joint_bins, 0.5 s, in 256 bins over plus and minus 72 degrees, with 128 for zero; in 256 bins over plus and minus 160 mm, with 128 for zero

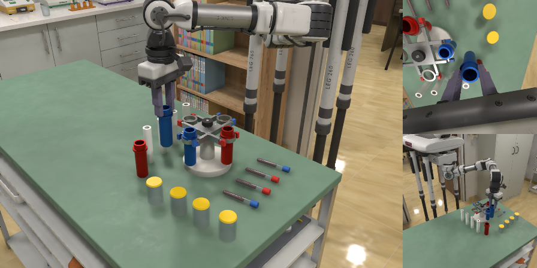R joints -41 108 86 85 72 95 44, 796 -35 218, -1 0 -100, 100 0 -1, 31. Torso joints 687. Base. Camera 1400 506 608, -71 -50 -50, -58 81 0

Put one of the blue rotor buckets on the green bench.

131 115 140 128 140 115 128 58 128 128 128 128
